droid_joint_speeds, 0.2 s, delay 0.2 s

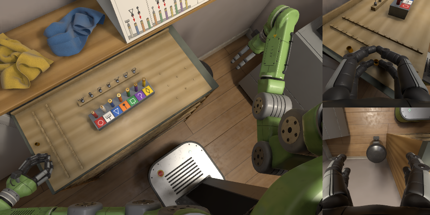R joints 42 -20 95 37 121 146 -10, 389 -469 76, 0 0 -100, 0 100 0, 126, tips 18 -74 147, 18 74 147, -18 74 147, -18 -74 147. L joints 58 31 33 25 109 -145 40, 482 490 39, 41 -71 -57, -87 -50 0, 0, tips 18 5 146, 18 -6 146, -18 -12 146, -18 13 146. Torso joints 649. Base. Camera 252 188 894, 18 -21 -96, -56 -82 8

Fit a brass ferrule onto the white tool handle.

[0.00, 0.00, 0.00, 0.00, 0.00, 0.00, 0.00, 0.00, 0.000, 0.000, 0.000, 0.000, 0.000, 0.000, 0.000, 0.000, 0.000, 0.000, 0.000, 0.000, -0.05, -0.34, 0.63, -0.07, 0.26, -0.22, 0.39, 1.00, 0.000, 0.000, 0.000, 0.000, 0.000, 0.000, 0.000, 0.000, 0.000, 0.000, 0.000, 0.000, 0.000, 0.000, 0.000, 0.00]
